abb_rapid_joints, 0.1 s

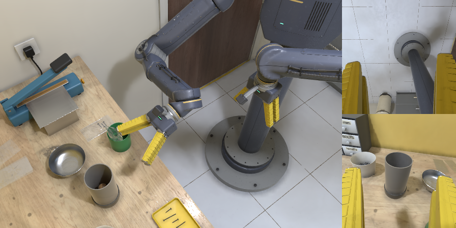R joints 35 43 -37 114 132 105 34, 691 -431 204, 80 -54 -26, -56 -83 0, 110. L joints 109 5 -107 110 -100 83 -135, 439 -85 214, 0 0 -100, -51 -86 0, 110. Camera 1137 -160 1140, -54 -17 -83, -30 95 0
T_ROB_R: MoveAbsJ [35.2,42.5,-37.3,113.7,131.7,105.3,34.1], vmax, fine, tool0;
T_ROB_R: g_MoveTo 110.2;
T_ROB_L: MoveAbsJ [109.4,4.5,-106.8,109.6,-99.7,82.8,-134.7], vmax, fine, tool0;
T_ROB_L: g_MoveTo 110.1;

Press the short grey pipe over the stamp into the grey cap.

Stop;
